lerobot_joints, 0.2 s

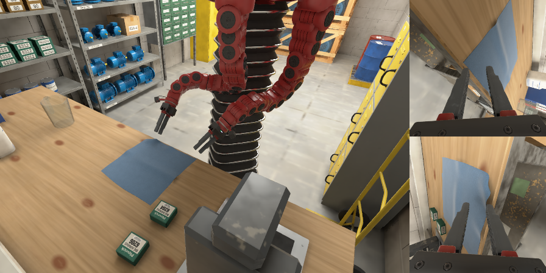R joints 125 -3 24 29 94 -26 -156, 94 -498 945, 61 -49 -62, -48 40 -78, 30. L joints -66 -1 -7 28 -1 -20 -107, 265 -329 945, 20 -76 -62, 15 -60 79, 30. Torso joints 847. Camera 976 -476 1583, -77 19 -62, 22 98 2
{"right_j1.pos": 124.9, "right_j2.pos": -3.1, "right_j3.pos": 23.8, "right_j4.pos": 29.4, "right_j5.pos": 94.4, "right_j6.pos": -25.8, "right_j7.pos": -156.3, "right_grip.pos": 38, "left_j1.pos": -65.5, "left_j2.pos": -0.8, "left_j3.pos": -7.3, "left_j4.pos": 28.4, "left_j5.pos": -1.1, "left_j6.pos": -20.1, "left_j7.pos": -107.5, "left_grip.pos": 38, "t1.pos": 847.4}

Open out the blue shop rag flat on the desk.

{"right_j1.pos": 118.5, "right_j2.pos": -2.2, "right_j3.pos": 24.9, "right_j4.pos": 30.7, "right_j5.pos": 89.3, "right_j6.pos": -25.2, "right_j7.pos": -136.6, "right_grip.pos": 49, "left_j1.pos": -65.7, "left_j2.pos": -0.2, "left_j3.pos": -5.1, "left_j4.pos": 28.3, "left_j5.pos": 3.1, "left_j6.pos": -21.0, "left_j7.pos": -110.6, "left_grip.pos": 49, "t1.pos": 847.4}
